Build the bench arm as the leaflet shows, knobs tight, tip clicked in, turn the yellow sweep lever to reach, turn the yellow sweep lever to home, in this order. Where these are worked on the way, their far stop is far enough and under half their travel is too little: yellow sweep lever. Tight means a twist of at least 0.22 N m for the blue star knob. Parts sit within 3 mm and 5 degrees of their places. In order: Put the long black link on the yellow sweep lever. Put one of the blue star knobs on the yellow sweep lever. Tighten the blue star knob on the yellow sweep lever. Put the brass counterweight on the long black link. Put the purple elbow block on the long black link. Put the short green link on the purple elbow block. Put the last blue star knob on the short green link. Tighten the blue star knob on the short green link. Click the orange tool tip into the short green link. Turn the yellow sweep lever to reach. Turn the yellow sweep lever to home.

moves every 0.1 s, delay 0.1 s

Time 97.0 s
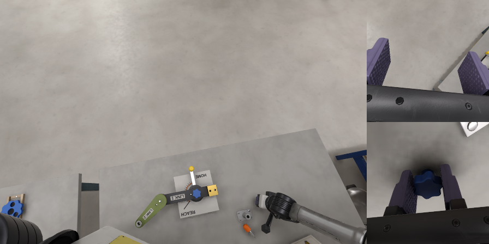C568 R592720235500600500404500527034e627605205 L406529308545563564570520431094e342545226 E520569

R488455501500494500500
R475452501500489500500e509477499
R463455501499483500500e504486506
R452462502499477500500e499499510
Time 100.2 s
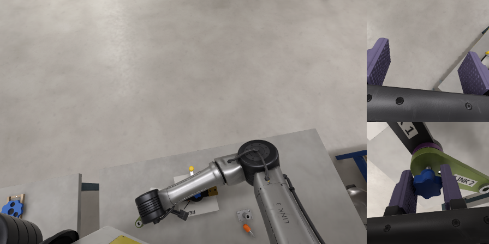C568 R476682240500600500483500401034e551619267 L406529308545563564570520431094e342545226 E520569

R500503500
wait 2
R500501500
R500502500500503500500
R500503500500521500500
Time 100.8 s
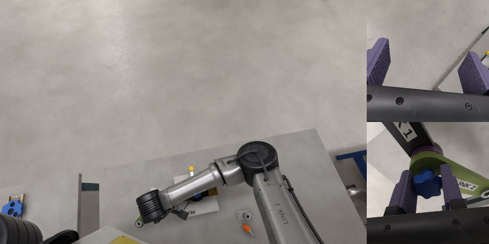C568 R476683240500600500483500402034e551619267 L406530308545563564570520431094e342546226 E520569

R500503500500542500500e512526480
R500502500500553500500
R500502500500554500500e512532471
R500502500500554500500
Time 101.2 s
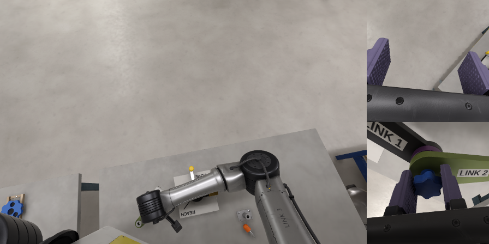C568 R476683240500600500431500427034e555630257 L406529308545562564570520431094e342545226 E520569

R500502500500555500500
R500502500500555500500e504522473
R500502500500555500500e502512485
R500502500500555500500e501506492
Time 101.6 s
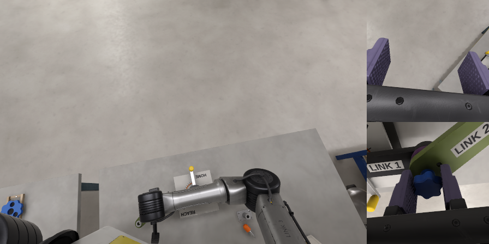C568 R476683240500600500400500497034e557638248 L406529308545563564570520431094e342545226 E520569

R500502500500555500500e500503496
R500502500500555500500e500501498
R500502500500555500500e500500501
R500502500500555500500e500501499
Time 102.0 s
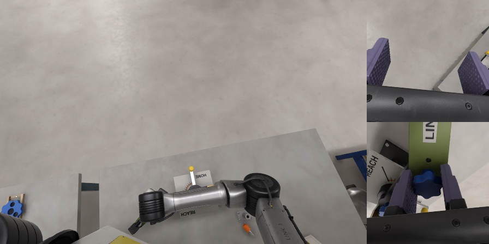C568 R476683240500600500427500568034e557639247 L406529308545563564570520431094e342546226 E520569

R499502500500554500500e500502497
R499502500500554500500e500501498
R499502500500555500500e500500501
R499502500500555500500e500499502
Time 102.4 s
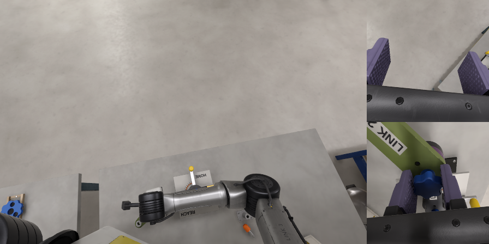C568 R476683240500600500496500600034e557639247 L406529308545563564570520431094e342546226 E520569

R499502501500555500500e500499501
R499502501500555500500e500501498
R499502501500555500500e500502498
R499502501500555500500e500500500
